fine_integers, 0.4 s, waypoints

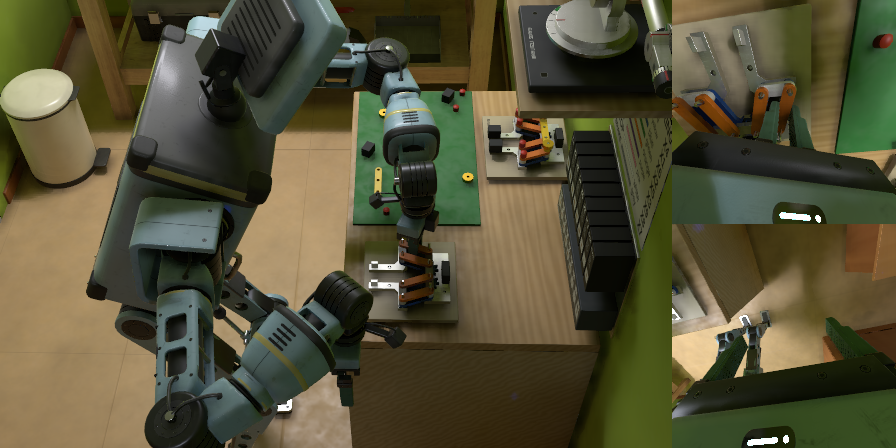R 329 -383 222, 0 0 -100, 0 -100 0, 110. L 448 27 56, 0 0 -100, 34 94 0, 15. Base. Camera 417 -1182 1563, -7 64 -76, 100 5 -5
32862,-38314,22156,31416,-3,12,11000,44756,2735,5602,-5425,-30913,-53,1481,0,0,0

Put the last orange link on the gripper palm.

32887,-38318,22146,31417,-1,7,11000,44756,2734,5402,-5425,-30913,-52,2652,-9,13,0
